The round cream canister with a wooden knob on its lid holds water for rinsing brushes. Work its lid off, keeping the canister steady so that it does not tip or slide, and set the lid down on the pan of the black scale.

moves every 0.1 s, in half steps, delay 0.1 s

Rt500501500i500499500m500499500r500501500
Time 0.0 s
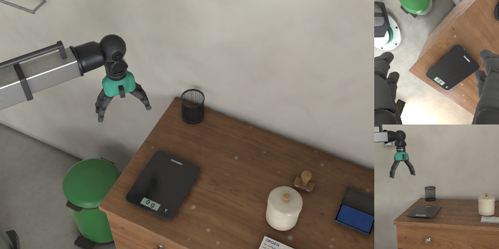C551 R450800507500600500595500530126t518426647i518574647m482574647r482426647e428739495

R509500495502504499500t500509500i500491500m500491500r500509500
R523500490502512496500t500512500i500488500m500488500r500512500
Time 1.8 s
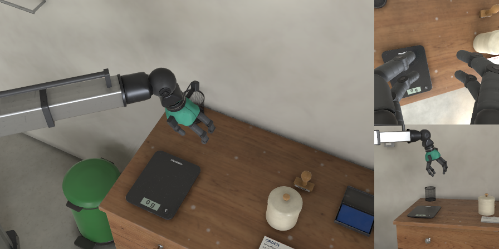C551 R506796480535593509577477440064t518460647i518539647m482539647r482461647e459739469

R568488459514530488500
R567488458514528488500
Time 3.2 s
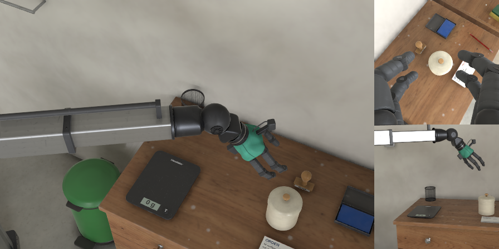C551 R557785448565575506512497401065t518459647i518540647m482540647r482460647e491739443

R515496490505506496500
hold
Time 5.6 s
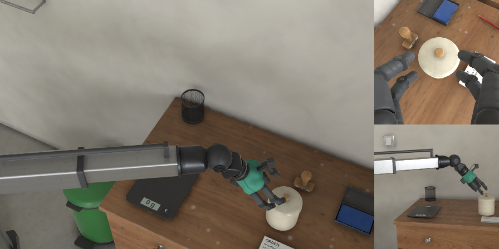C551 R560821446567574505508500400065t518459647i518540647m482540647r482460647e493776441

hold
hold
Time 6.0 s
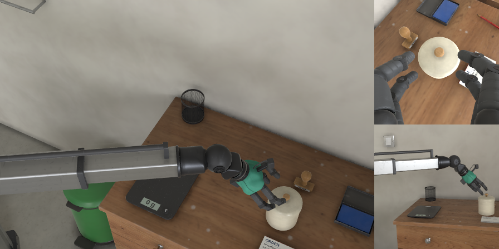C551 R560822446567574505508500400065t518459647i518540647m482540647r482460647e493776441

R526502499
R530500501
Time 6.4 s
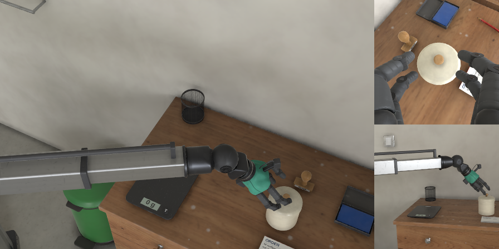C551 R565822446567574505508500400065t518459647i518540647m482540647r482460647e499776441

R524514497499502508500i500495499m500495499r500505499
R520514499499502511500t500508499i500488498m500488498r500512498
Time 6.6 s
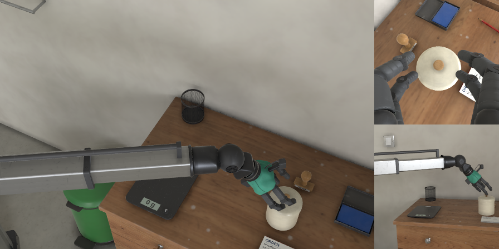C551 R567822446566575505508500400065t518459647i518540647m482540647r482460647e502776441

R516512500499500511500t500506500i500494500m500495500r500505500
R514510498499500508500t500505500i500496500m500496500r500504500
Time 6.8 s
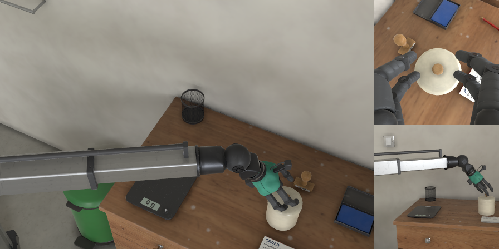C551 R570824446562578504507500400055t518464647i518535646m482535646r482465646e507776441

R511506498500500506500t500504500i500496501m500496501r500504501
R507506499t500505500
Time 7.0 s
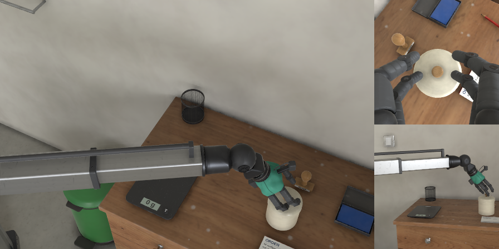C551 R571826446560580504507500400048t518468647i518531646m482532646r482468646e510776441

R502502499500500503500t500505500i500495500m500495500r500505500
Rt500505500i500495500m500495500r500505500
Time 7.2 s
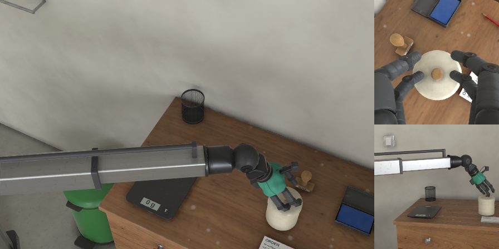C551 R572826446559581504507500400043t518470646i518529647m482529647r482471647e511776441

R500500500t500505500i500495500m500495500r500505500
Rt500505500i500495500m500495500r500505500
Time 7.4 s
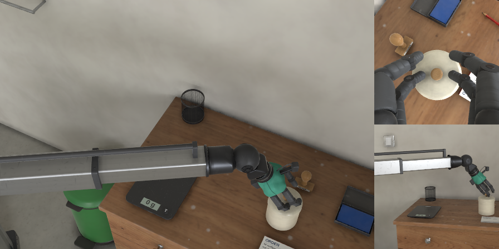C551 R572826446558581504507500400037t518474646i518526647m482526647r482474647e511776441

Rt500505500i500495500m500495500r500505500
Rt500505500i500495500m500495500r500505500
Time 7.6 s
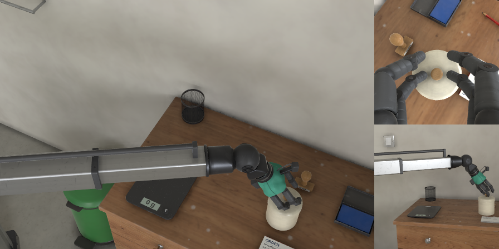C551 R572826446558581504507500400030t518477646i518523647m482523647r482477647e511776441

Rt500505500i500495500m500495500r500505500
Rt500504500i500495500m500495500r500505500
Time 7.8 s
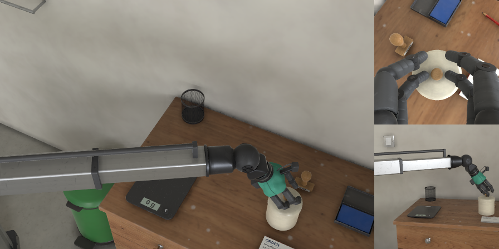C551 R572826446558581504507500400024t518480646i518520647m482520647r482480647e511776441

Rt500504500i500495500m500495500r500505500
Rt500504500i500495500m500498500r500501500
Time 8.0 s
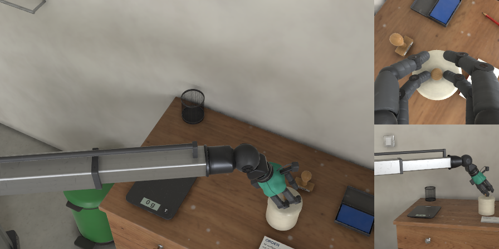C551 R572826446558581504507500400020t518482646i518518647m482518647r482482647e511776441

Rt500504500i500495500m500500499
Rt500504500i500495500m500500499
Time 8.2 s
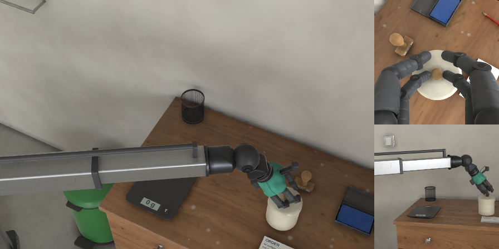C551 R572826446558581504507500400015t518485646i518515647m482517647r482483647e511776441

Rt500504500i500495500
Rt500504500i500495500
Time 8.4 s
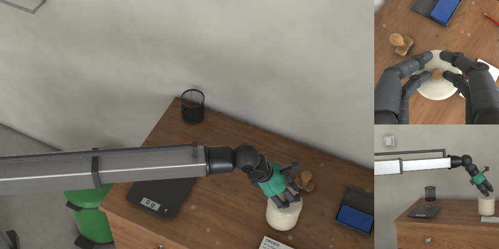C551 R572826446558581504507500400008t518488646i518512647m482518647r482482647e511776441

Rt500504500i500495500
Rt500504500i500495500
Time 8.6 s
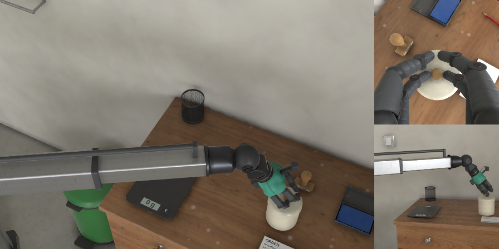C551 R572826446558581504507500400003t518490646i518509647m482518646r482482647e511776441

Ri500498499r500502499
Rt500503498i500493496m500493498r500508497
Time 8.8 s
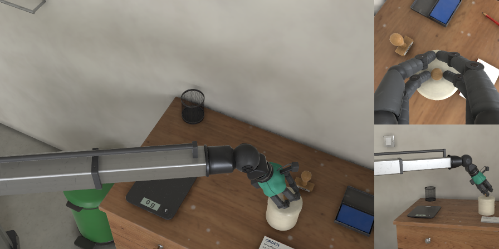C551 R572826446558581504507500400000t518492646i518507647m482518646r482482647e511776441

Rt500508495i500486492m500485495r500516494
Rt500514492i500479488m500478490r500523490
Ri500479488m500478490r500523490
hold
Ri500480489
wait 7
R500496500
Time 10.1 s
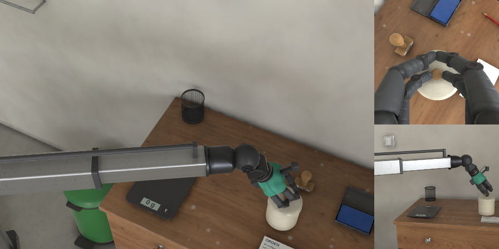C551 R572826446558581504507500400000t518494645i518504645m482516646r482485646e511776441

R500486500e500486500
R500470500e500470500
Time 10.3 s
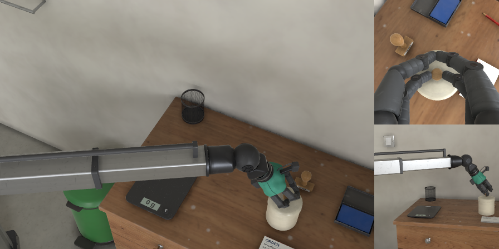C551 R572826446558581504507500400000t518494645i518504645m482516646r482485646e511776441

R500458500e499460498
R500456500e500456500
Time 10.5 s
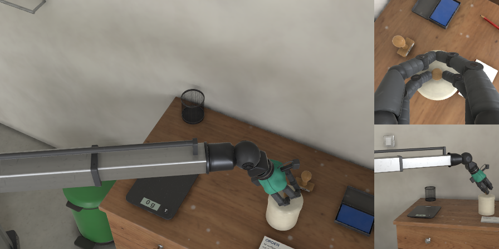C551 R572822446558581504507500400000t518494645i518504645m482516646r482485646e511773441

R500466500e500466500
R500484500
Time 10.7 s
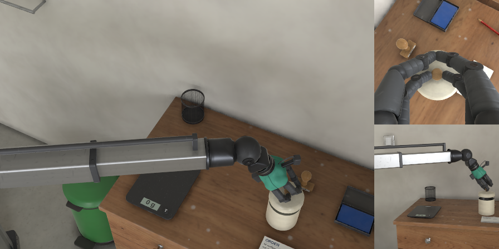C551 R572817446558581504507500400000t518494645i518504645m482516646r482485646e511768441

hold
hold
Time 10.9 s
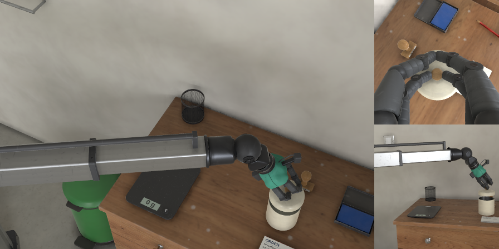C551 R572816446558581504507500400000t518494645i518504645m482516646r482485646e511766441

hold
hold
hold
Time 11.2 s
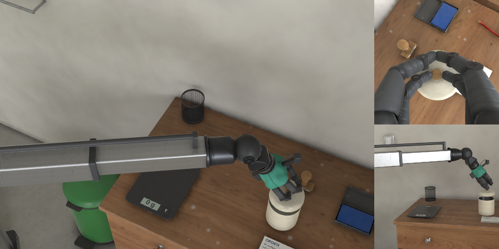C551 R572816446558581504507500400000t518494645i518504645m482516646r482485646e511766441

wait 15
R480498507
R456500517500498500500
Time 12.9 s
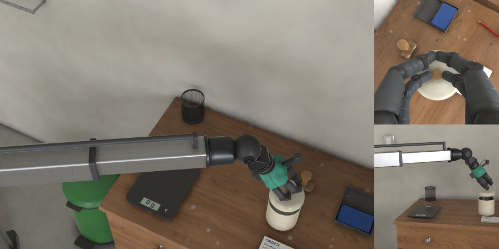C551 R572816446558581504507500400000t518494645i518504645m482516646r482485646e511766441

R433500524500496500500
R421500529500496500500
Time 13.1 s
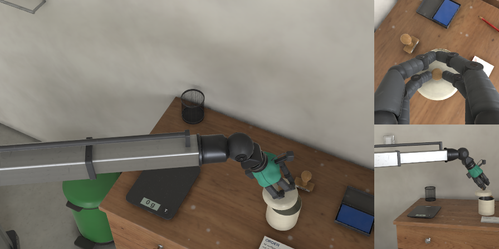C551 R566816448558581505508500400000t518494645i518504645m482516646r482485646e507766442

R411500532501496502500
R407500533500496503500
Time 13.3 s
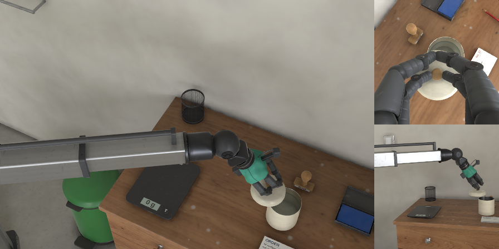C551 R557816451558581506510500400000t518494645i518504645m482516646r482485646e498766445

R405502534500494503500
R404502536
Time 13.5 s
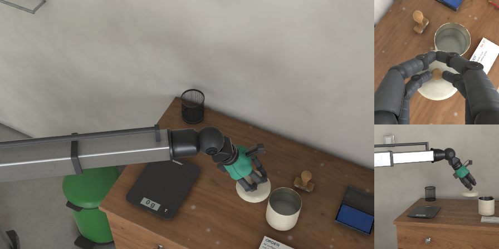C551 R549816454558582506511500401000t518494645i518504645m482516646r482485646e489766447

R404502536500494500500
R405502534500494500500
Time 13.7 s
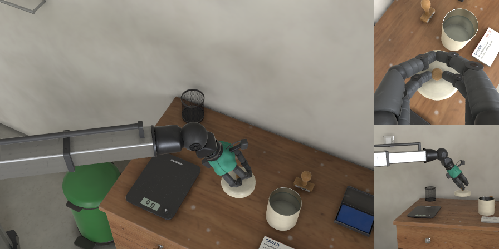C551 R535816459557582508513500401000t518494645i518504645m482516646r482485646e478766450

R405502534500494500500
R404502536500494503500
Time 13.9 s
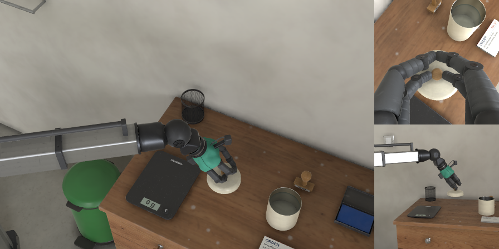C551 R525817462557582509516500401000t518494645i518504645m482516646r482485646e468766452

R405502534500494503500
R407502536501492502500
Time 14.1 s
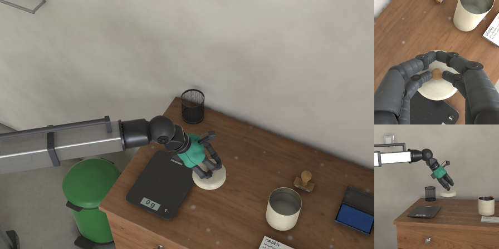C551 R514817466556582510518500402000t518494645i518504645m482516646r482485646e458766455

R405500537500492500500
R407500536498492501500
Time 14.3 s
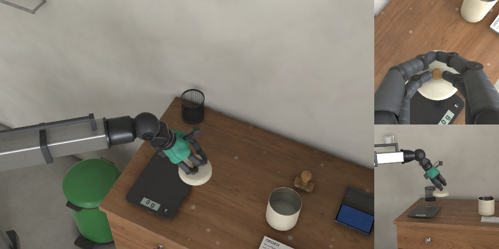C551 R504817470556582512521500402000t518494645i518504645m482516646r482485646e448766457

R417502532500492503500
R432502525501494502500
